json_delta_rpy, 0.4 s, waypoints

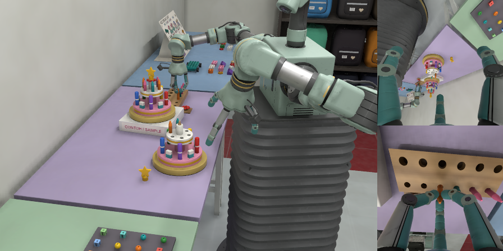R 395 -601 76, 0 0 -100, -66 -75 0, 7, tips 0 -11 146, 9 6 146, -11 6 146. L 323 379 342, 17 -39 -91, 61 76 -21, 142, tips 0 82 147, 71 -41 147, -71 -41 147. Base. Camera 511 1413 831, -8 -90 -43, -100 8 1

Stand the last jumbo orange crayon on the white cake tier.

{"right": {"position": {"x": -1.3, "y": 68.4, "z": 102.4}, "rotation": {"roll": 0.0, "pitch": 0.2, "yaw": -0.8}, "grip": 0.00, "thumb": {"thumb_x": 0.0, "thumb_y": 11.6, "thumb_z": -6.1}, "index": {"index_x": -15.2, "index_y": -9.0, "index_z": -9.9}, "middle": {"middle_x": 15.6, "middle_y": -8.3, "middle_z": -9.2}}, "left": {"position": {"x": -0.2, "y": 0.1, "z": 0.1}, "rotation": {"roll": -0.1, "pitch": 0.0, "yaw": 0.0}}}
